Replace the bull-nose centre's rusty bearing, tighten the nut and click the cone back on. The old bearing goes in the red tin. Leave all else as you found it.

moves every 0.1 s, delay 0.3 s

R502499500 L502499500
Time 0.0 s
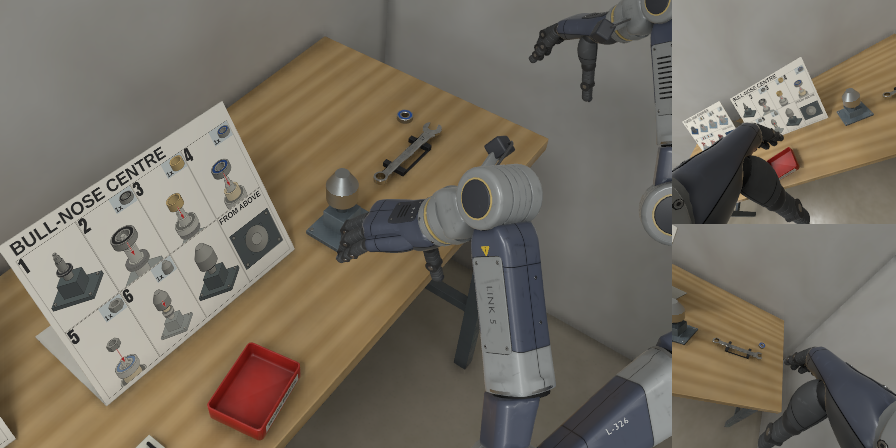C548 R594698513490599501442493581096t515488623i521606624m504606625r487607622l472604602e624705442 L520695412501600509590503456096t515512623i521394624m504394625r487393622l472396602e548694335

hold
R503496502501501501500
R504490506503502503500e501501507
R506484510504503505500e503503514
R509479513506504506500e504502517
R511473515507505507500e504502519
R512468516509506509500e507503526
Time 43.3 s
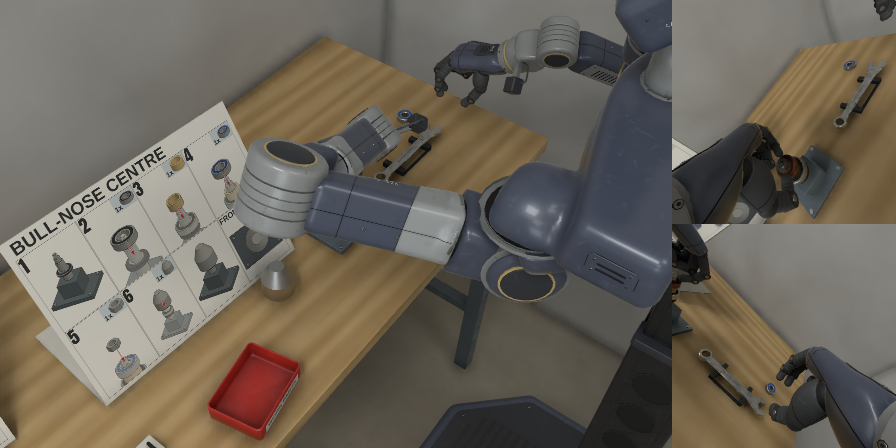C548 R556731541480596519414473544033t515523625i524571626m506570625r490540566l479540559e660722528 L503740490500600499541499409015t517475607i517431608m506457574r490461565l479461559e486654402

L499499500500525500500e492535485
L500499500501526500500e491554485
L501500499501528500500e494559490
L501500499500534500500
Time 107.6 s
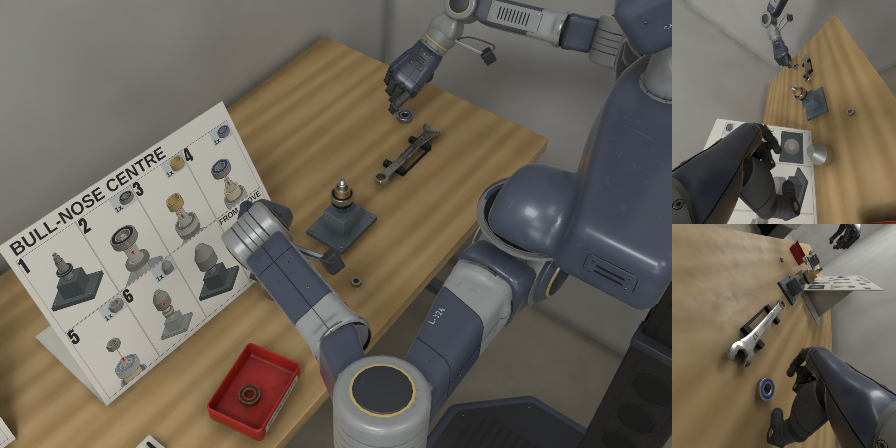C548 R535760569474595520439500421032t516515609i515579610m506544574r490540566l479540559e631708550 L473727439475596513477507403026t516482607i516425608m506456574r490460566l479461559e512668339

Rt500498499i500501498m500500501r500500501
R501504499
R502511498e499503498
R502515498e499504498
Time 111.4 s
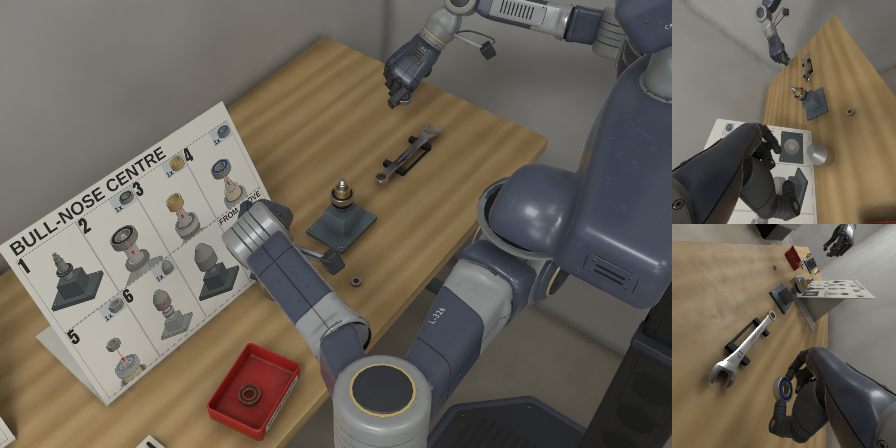C548 R532750561474595520439500421018t517524607i517569608m506545563r490541557l479542551e632704552 L474727439475596513477507403026t516482607i516425608m506456574r490460566l479461559e512668339

R480490451e480495503
R480491451e476493503
R480492451e472492502
R480492451e469492501
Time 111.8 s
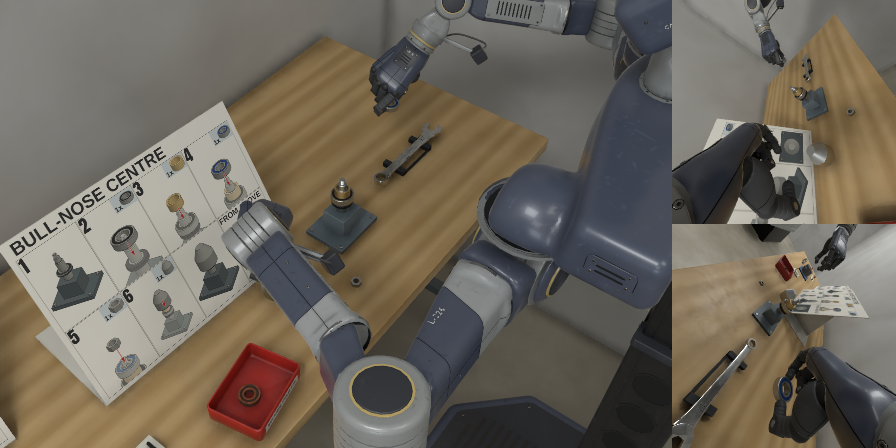C548 R524741542474595520439500421018t517524607i517569608m506545563r490542556l478542551e627699554 L473727439475596513477507403026t516482607i516425608m506456574r490460566l479461559e512668340

R480491451e466491499
R480491451e464491497
R480491451e461491494
R482493454e463492492
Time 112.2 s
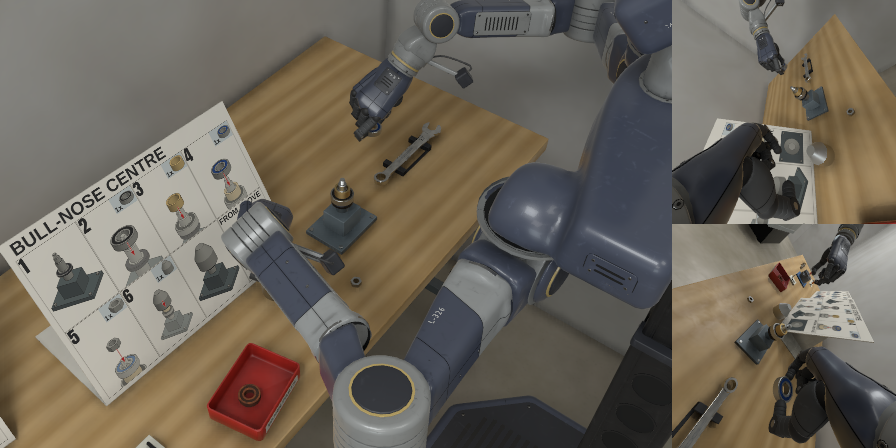C548 R514738520474595520439500421018t517524607i517569608m506545563r490542556l478542551e614695555 L473727439475596513477507403026t516482607i516425608m506456574r490460566l479461559e512668340

R485495461e467494490
R490500473e476498491
R495508486
R499509495
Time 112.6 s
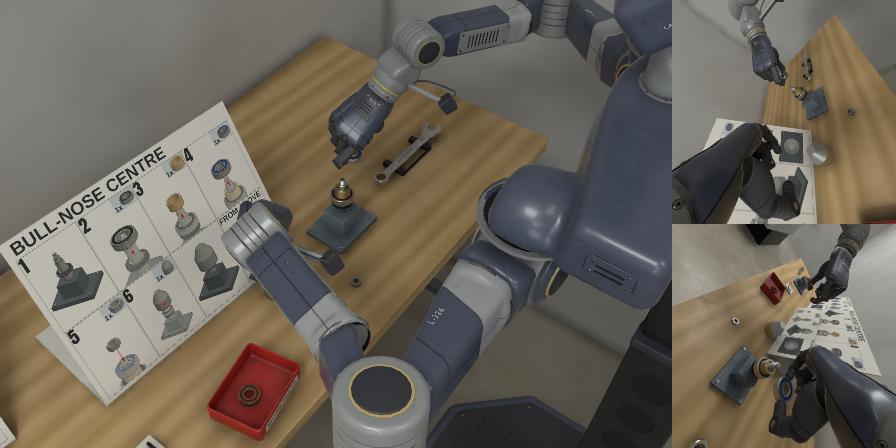C548 R504734497474595520439500421018t517524607i517569608m506545563r490542556l478542551e594690551 L473727439475596513477507403026t516482607i516425608m506456574r490460566l479461559e512668339

R502505499
hold
hold
hold
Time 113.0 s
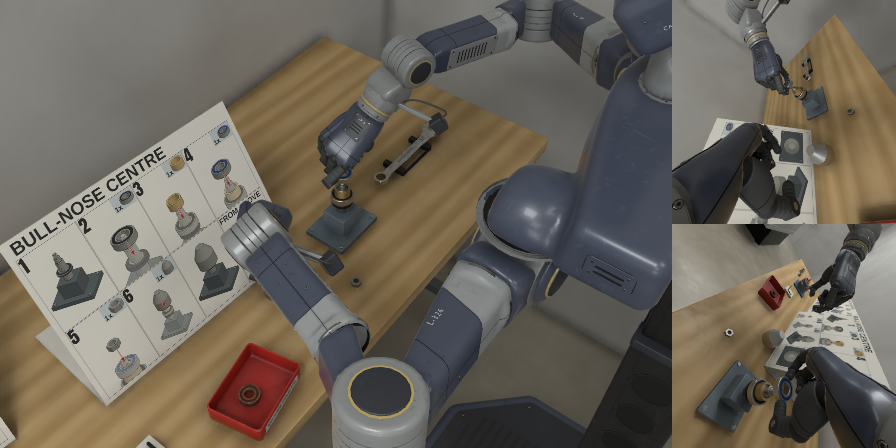C548 R502737491474595520439500421018t517524607i517569608m506545563r490542556l478542551e591692550 L473727439475596513477507403026t516482607i516425608m506456574r490460566l479461559e512668339

R501500501
R501502502
R501504502
R501505501
R501505501
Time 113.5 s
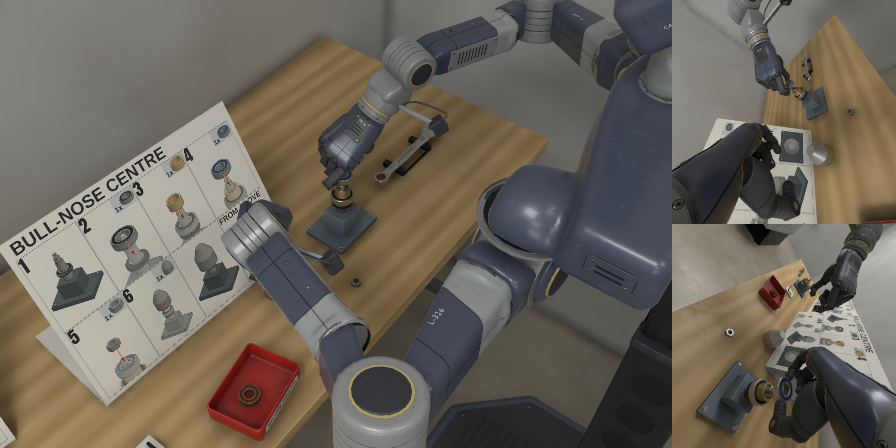C548 R502737491474595520439500420018t517524607i517569608m506545563r490542556l478542551e591692550 L473727439475596513477507403026t516482607i516425608m506456574r490460566l479461559e512668339

R501505500
R502505500
R502505500
R502505500
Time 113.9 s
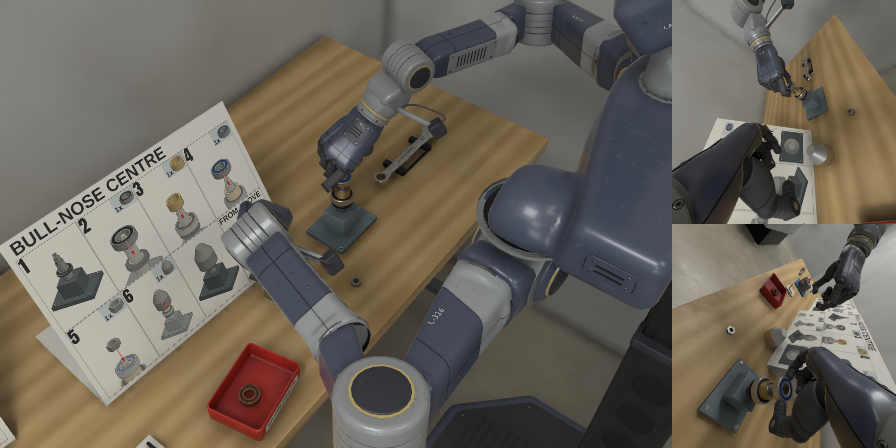C548 R501739492474595520439500421018t517524607i517569608m506545563r490542556l478542551e591693549 L473727439475596513477507403026t516482607i516425608m506456574r490460566l479461559e512668339

R501505500
R501504500
R501504500
hold
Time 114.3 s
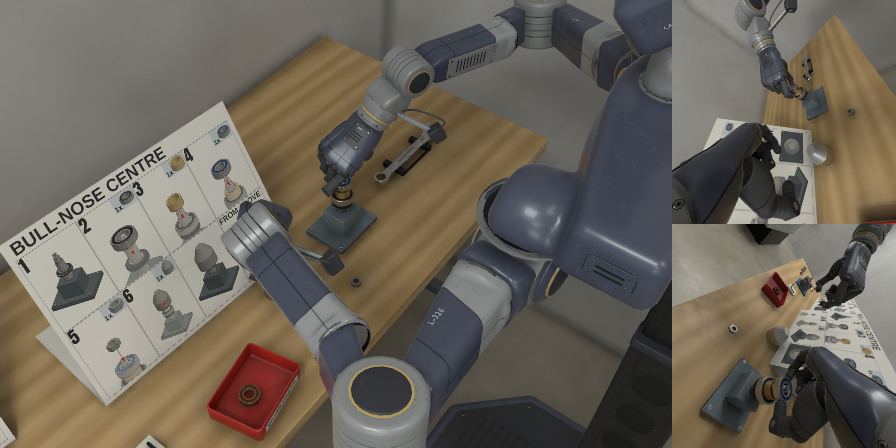C548 R502742492474595520439500420018t517524607i517569608m506545563r490542556l478542551e591695549 L473727439475596513477507403026t516482607i516425608m506456574r490460566l479461559e512668339

hold
L504491502499500500500t500498500i500502500
Rt500502499i500498499 L508485504499500499500t501495500i501506500
Rt500499500i500501500 L518500509498500497500
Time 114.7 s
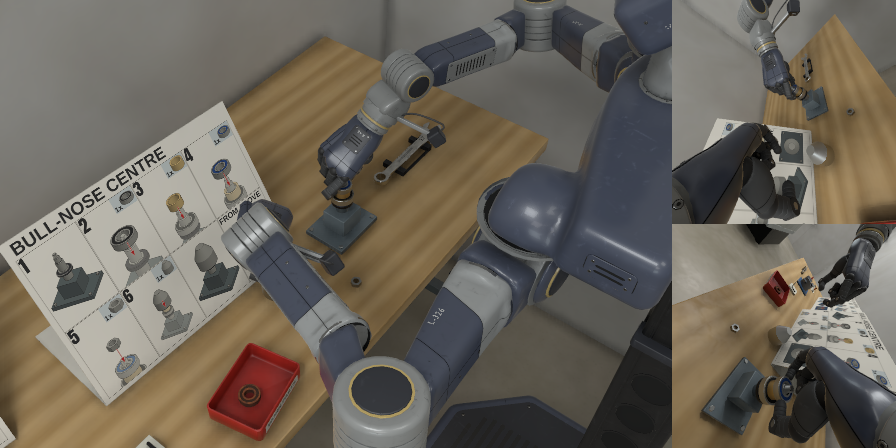C548 R501744491474595520439500420018t517524607i517569607m506545563r490542556l478542551e591696549 L473727439475596513477507403026t516482607i516425608m506456574r490460566l479461559e512668339

R502498500t500498500i500502500 L527520515497500494500e487493512
R502488501t500497500i500503500 L531530517497500493500
R503478502499501500500t499496500i499503500e501487504 L532532517497500493500
R509478507494505502500t499495500i499506500m500499504r500498502l500499502e516494508 L533532518497500493500t500501499i500502499
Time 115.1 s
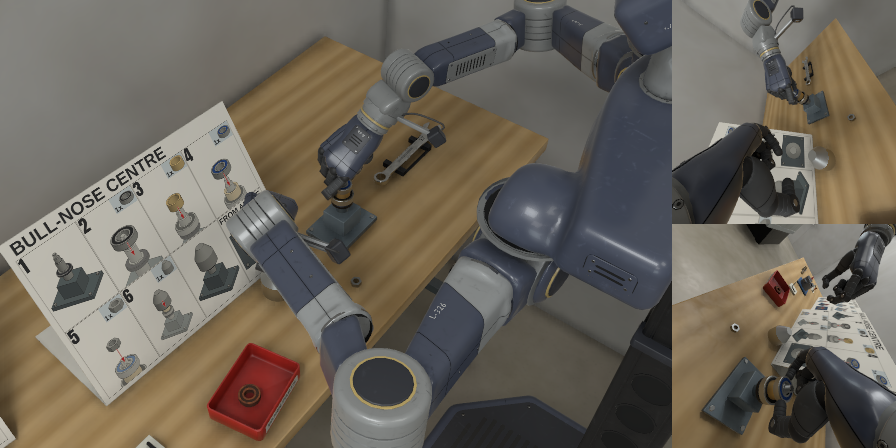C548 R502744492474595520439500420018t517524607i517570607m506545563r490542556l478542551e591696549 L477725441477597511478506403019t517478607i517430608m506456574r490460566l479461559e511665341

R517484514489509504500m500498507r500498506l500499503 L533531518497500494500t500496498i501507497m500500498r500500498l500499499
R527490524487513506500m500499509l501497504 L534531518497500494500t500500499i500502499m500500501r500500499l500499500
R534495530486516506500l501499505 L533531517497500494500t500495499i501505499m500500499r500500498l500500499e476500534
R535497530489521504500m500501504r500500502 L528528515497500494500t500500501i499496502m500500501r500500501l500500501
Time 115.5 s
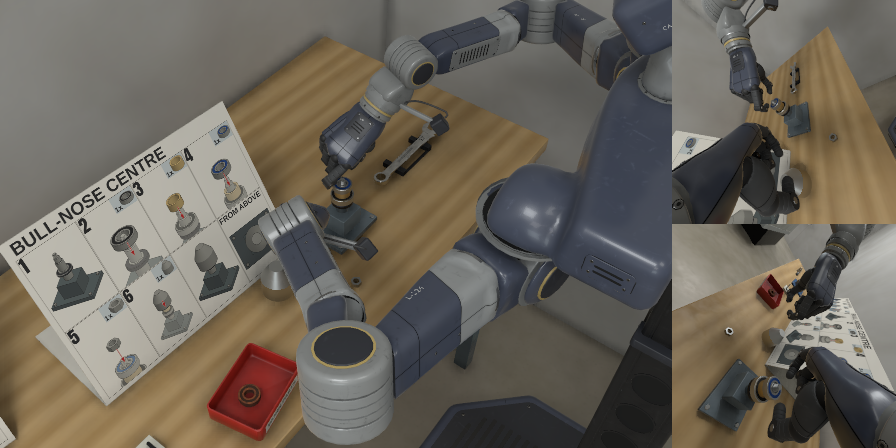C548 R504736494473595515435494424026t516518607i516575607m506544565r490541557l478541552e599694552 L493741449489599506478503402017t517477606i517432608m506456574r490460566l479461559e500664352

R534498528493526502500m500500502r500500502l500500503 L522525511497500495500m500500501
R534497528495528500500m500500502r500500502 L514523506i499496501l500500501
R536497530496528500500r500500502l500500502e545513487 L507519502500500499500e492508515
R537497532496527500500r500500502 L503511500
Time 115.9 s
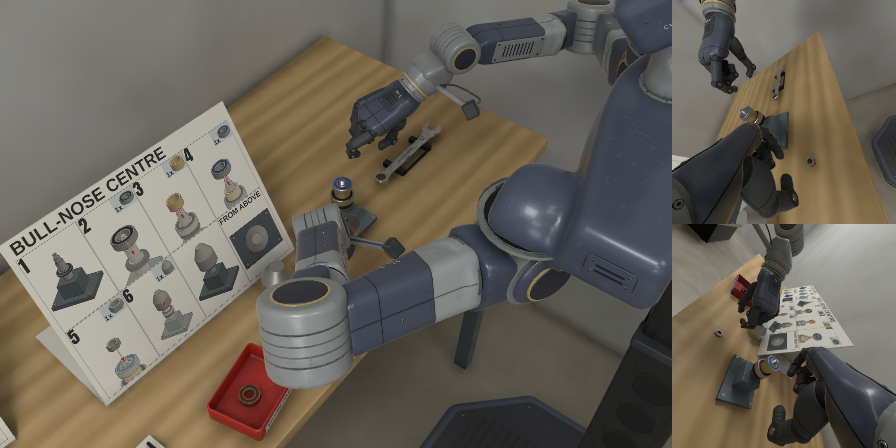C548 R518734506469595507418477448028t516517607i516577607m506544573r490540563l479540557e625704552 L506755457498600500478500402013t517473606i517434607m506457573r490460565l479461559e491665366

R538497532496527500500r500500502 L502503500
R536498530496528500500
R533498529496528500500
R533498529497525500500e526509480
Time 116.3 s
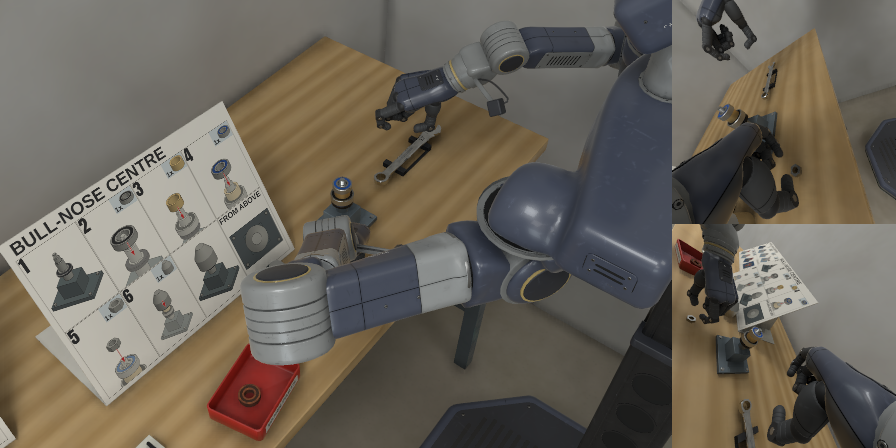C548 R533732520472595512404473488028t516517607i516577607m506543574r490540565l479539560e646711544 L509762458500600500478500402015t517474606i517432608m506457574r490460566l478461560e489667370

R533498529498520500500
R530498525498517500500
R523498519498515500500
R513499510
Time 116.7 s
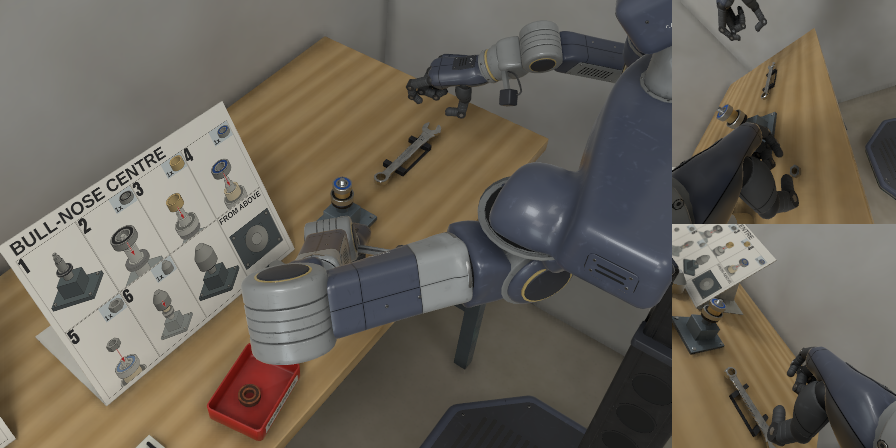C548 R548731534476596517408472528028t516517607i516577607m506543574r490540566l479539560e659716534 L509762458500600500478500402015t517474606i517432608m506457574r490460566l478461560e489667370

R504500503500502499500
hold
hold
L501507498500495500500e499505500
